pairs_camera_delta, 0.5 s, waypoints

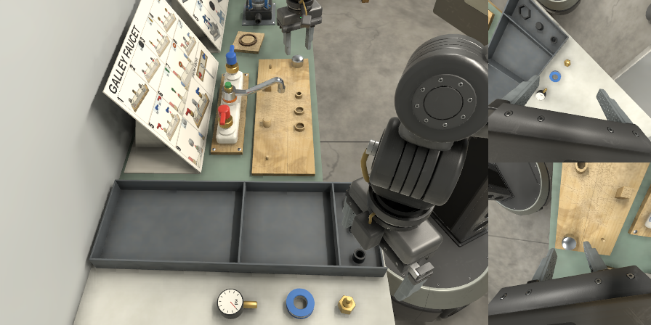R 152 -326 1121, 7 62 78, -95 29 -14, 52. L 182 127 551, 7 62 78, 42 69 -58, 110. Camera 761, -7 -62 -78

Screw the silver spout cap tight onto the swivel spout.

R: position x=+3 y=+12 z=+18 rotation rx=-0.7 ry=-7.1 rz=-9.1 | L: position x=+0 y=+0 z=+0 rotation rx=+0.0 ry=-0.1 rz=-0.1
